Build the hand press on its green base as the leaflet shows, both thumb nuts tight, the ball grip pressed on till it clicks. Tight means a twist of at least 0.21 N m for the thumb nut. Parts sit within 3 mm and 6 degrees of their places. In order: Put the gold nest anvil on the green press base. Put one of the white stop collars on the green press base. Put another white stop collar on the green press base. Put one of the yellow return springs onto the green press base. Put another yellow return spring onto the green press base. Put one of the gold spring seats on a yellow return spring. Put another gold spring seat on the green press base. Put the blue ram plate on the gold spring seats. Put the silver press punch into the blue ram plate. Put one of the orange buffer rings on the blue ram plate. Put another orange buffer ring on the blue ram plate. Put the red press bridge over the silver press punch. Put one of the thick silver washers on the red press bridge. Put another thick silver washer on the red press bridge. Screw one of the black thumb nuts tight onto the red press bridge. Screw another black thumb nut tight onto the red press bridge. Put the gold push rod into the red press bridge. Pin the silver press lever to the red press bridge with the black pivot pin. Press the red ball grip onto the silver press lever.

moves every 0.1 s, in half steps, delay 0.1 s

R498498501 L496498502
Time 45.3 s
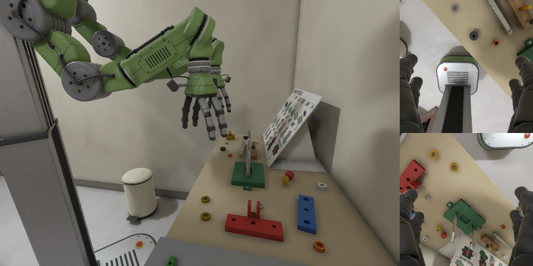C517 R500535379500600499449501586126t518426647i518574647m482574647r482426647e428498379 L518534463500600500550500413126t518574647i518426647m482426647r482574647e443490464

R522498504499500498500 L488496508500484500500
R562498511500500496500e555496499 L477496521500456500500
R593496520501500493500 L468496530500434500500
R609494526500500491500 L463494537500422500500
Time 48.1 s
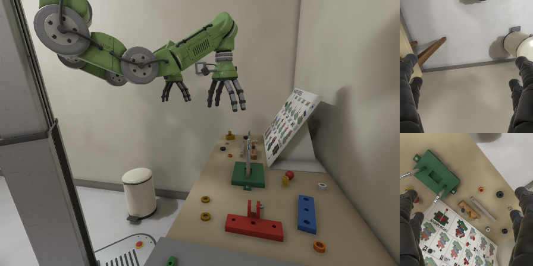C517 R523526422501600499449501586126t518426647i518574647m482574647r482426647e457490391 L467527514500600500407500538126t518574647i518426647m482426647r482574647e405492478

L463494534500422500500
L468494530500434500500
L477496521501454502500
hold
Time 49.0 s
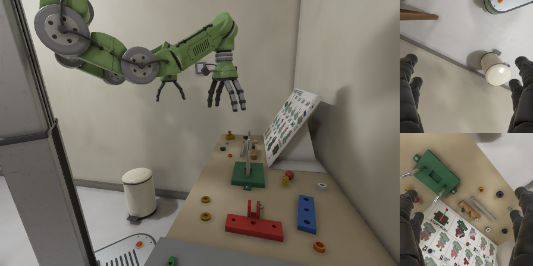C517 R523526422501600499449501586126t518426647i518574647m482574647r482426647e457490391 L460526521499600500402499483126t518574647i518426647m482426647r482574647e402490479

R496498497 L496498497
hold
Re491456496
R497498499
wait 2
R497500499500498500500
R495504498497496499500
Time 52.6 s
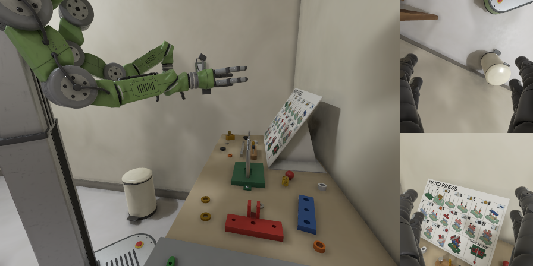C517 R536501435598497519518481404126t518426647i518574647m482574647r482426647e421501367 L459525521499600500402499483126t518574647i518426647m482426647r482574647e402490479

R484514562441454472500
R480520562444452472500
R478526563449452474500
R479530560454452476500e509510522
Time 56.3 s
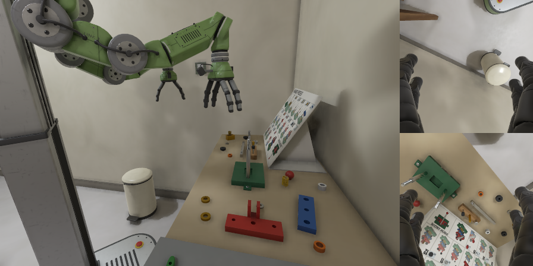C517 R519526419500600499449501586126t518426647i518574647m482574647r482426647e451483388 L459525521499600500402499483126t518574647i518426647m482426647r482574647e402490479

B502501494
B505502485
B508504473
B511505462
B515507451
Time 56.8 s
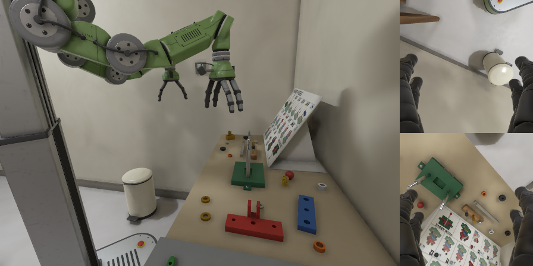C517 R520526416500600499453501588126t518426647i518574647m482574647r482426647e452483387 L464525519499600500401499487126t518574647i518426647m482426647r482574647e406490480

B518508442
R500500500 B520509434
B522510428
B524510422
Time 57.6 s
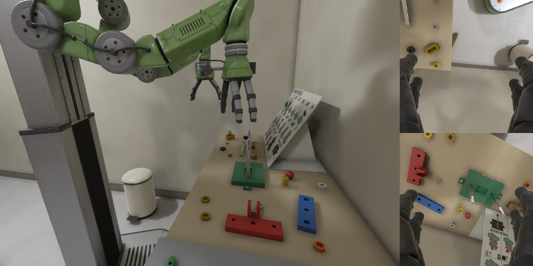C517 R525526380500600499490501599126t518426647i518574647m482574647r482426647e450483379 L512525497499600500403499525126t518574647i518426647m482426647r482574647e443490482

B524511422
B523510426
B521509432
B519508439
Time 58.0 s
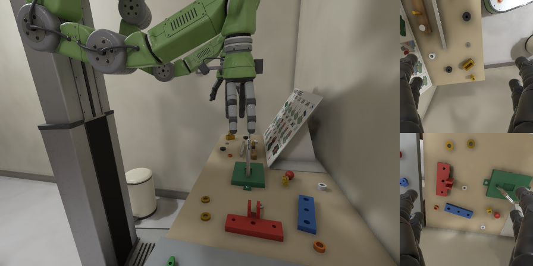C517 R521526359499600499512501599126t518426647i518574647m482574647r482426647e448483375 L535525475499600500411499546126t518574647i518426647m482426647r482574647e464490477

B516507448
B512506458
B509504469
B506503480
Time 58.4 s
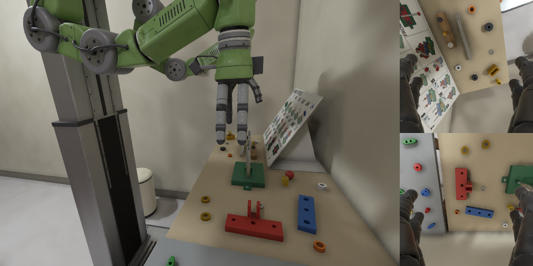C517 R516526345499600499528501596126t518426647i518574647m482574647r482426647e446483372 L548526458499600501420499560126t518574647i518426647m482426647r482574647e478490471

hold
hold
hold
R498504501 L498502501 B500500499
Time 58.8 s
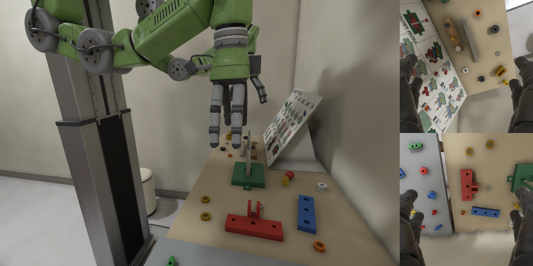C517 R514526342499600499531501595126t518426647i518574647m482574647r482426647e446483372 L550525454499600501422499562126t518574647i518426647m482426647r482574647e481490469

R498518501e502518499 L500516500e502518499
R500534500e502534499 L500534500e502536499
R500548500e500546500 L498550501e500548500
R498550501e500550500 L498552501e500552500
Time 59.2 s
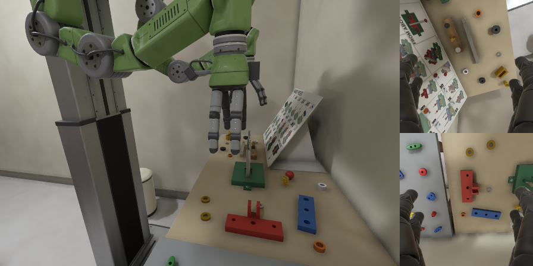C517 R514530342499600499531501595126t518426647i518574647m482574647r482426647e446487372 L550529453499600501422499563126t518574647i518426647m482426647r482574647e481494469

R496546502e500548500 L498546501e502548499
R496534500e502540499 L498534501e502538499
R497516499e504524498 Le501520502
Re502508499
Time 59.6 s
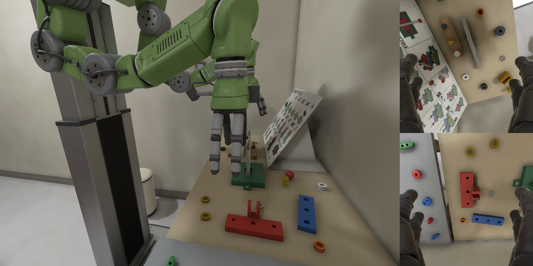C517 R514539342499600499531501595126t518426647i518574647m482574647r482426647e445496372 L550539453499600501422499563126t518574647i518426647m482426647r482574647e481504469

hold
L497500499
hold
L496500502500502500500t500498500i500502500m500502500r500498500
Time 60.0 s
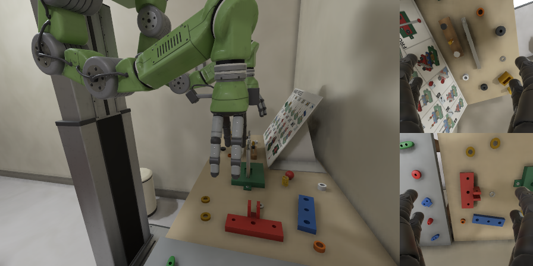C517 R514540342499600499531501595126t518426647i518574647m482574647r482426647e446497372 L550539453499600501422499563126t518574647i518426647m482426647r482574647e481504469

L499506512500522500500t500492500i500508500m500508500r500492500
L500514522500546500500t500488500i500512500m500512500r500488500
L500518531500566500500t500489500i500511500m500511500r500489500
L500520536500576500500t500492500i500511500m500511500r500489500
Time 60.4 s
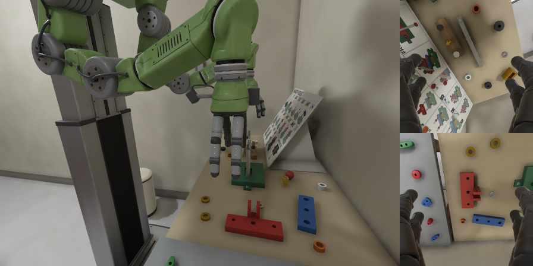C517 R514540342499600499531501595126t518426647i518574647m482574647r482426647e446497372 L551541455499600501433499574116t518566647i518434647m482434647r482566647e480504469

L500520536500578500500t500494500i500511500m500511500r500489500
L502522535500578500500t500495500i500511500m500511500r500489500
R498500501 L501520533499578498500t500495500i500511500m500511500r500489500
L502520535499580498500t500493500i500511500m500511500r500489500
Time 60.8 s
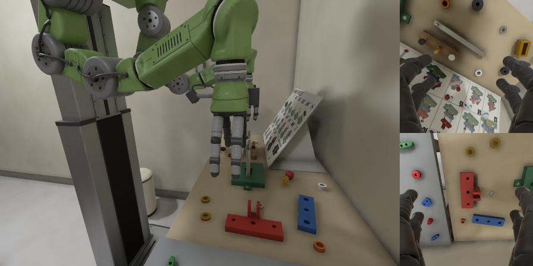C517 R514540342499600499531501595126t518426647i518574647m482574647r482426647e446497372 L552546464499600500488499599091t518556647i518449647m482449647r482551647e478505472

L500518536501578497500t500492500i500511500m500511500r500489500
L499520534502578499500t500491500i500511500m500512500r500488500
L496520536502580499500t500491500i500512500m500512500r500488500
L493518535500580500500t500491500i500511500m500511500r500490500
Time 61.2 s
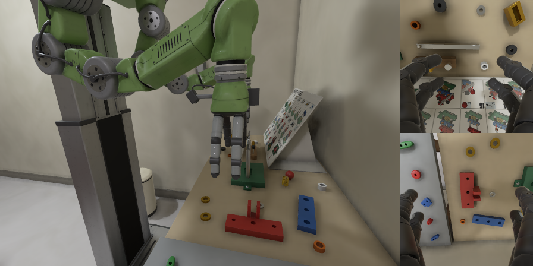C517 R514540342499600499531501595126t518426647i518574647m482574647r482426647e446497372 L552549470500600500537500593071t518547647i518460647m482461647r482539647e477504473

L493518535500578500500t500492500i500505500m500505500r500495500
L492520533500578500500t500489500i500504500m500504500r500496500
L490520534500580500500t500497499i500506499m500506499r500494499
L488520535501580497500t500488498i500520495m500519495r500480495
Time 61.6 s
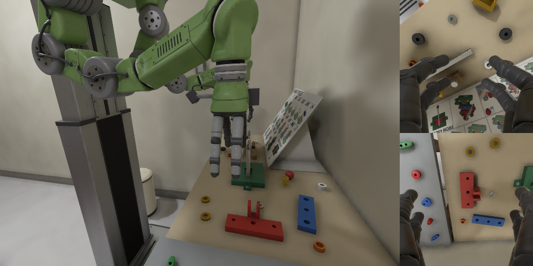C517 R514540342499600499531501595126t518426647i518574647m482574647r482426647e446497372 L551554477500600500581500558051t518536647i518469647m482470647r482531647e475504475

L486522534501580497500t500496500i500500499m500499500r500500499
L486520534500578500500t500492499i500505499m500505499r500495499
L484520535500578500500t500501501i500490502m500490502r500510502
L484520535500580500500m500494501
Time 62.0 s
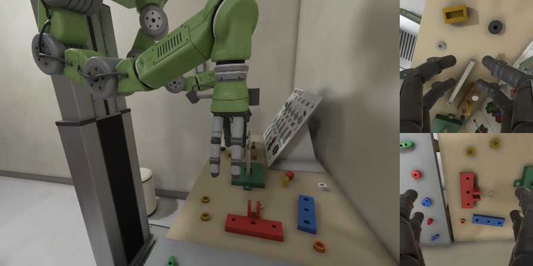C517 R514540342499600499531501595126t518426647i518574647m482574647r482426647e446497372 L549558483500600499600500506034t518528646i518477645m482477646r482523645e472503476

L484520535502580499500
L484518535502578499500
L484518535500578500500
L482520536500580500500
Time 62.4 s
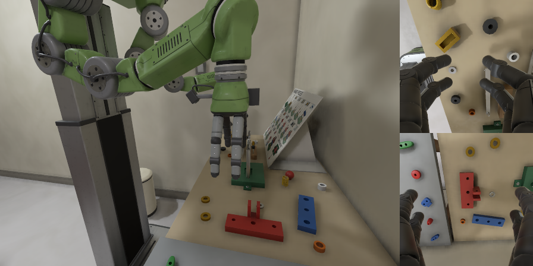C517 R514540342499600499531501595126t518426647i518574647m482574647r482426647e446497372 L546562490500600500587500451041t518529647i518472646m482472647r482528646e470503477

L481520534500578500500
L480522532500576500500
L484528526502562499500
L487534518502544499500
